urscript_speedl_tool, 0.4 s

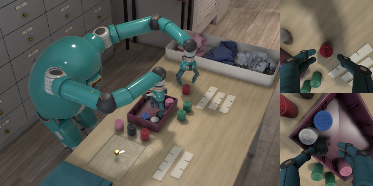R 64 1193 1380, -1 100 4, -35 -4 94, 58, tips 0 -39 146, 12 36 147, -12 36 146. L 238 1179 1605, -1 100 0, 98 1 19, 55, tips 0 37 146, 12 -36 147, -12 -35 146. Base. Camera 1262, -1 62 79, 100 2 0

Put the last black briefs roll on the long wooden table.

speedl(in_tool([-0.001, 0.060, 0.001, 0.00, 0.00, 0.00]), a=5) # right
rq_move(144) # right
set_thumb([0.000, 0.003, 0.000]) # right
set_index([0.000, 0.000, 0.000]) # right
set_middle([0.000, 0.000, 0.000]) # right
speedl(in_tool([0.000, -0.001, -0.072, -0.03, 0.01, -0.38]), a=5) # left
rq_move(141) # left
set_thumb([0.000, 0.000, 0.000]) # left
set_index([0.000, 0.000, 0.000]) # left
set_middle([0.000, 0.000, 0.000]) # left
set_base([0.000, 0.000, 0.000])
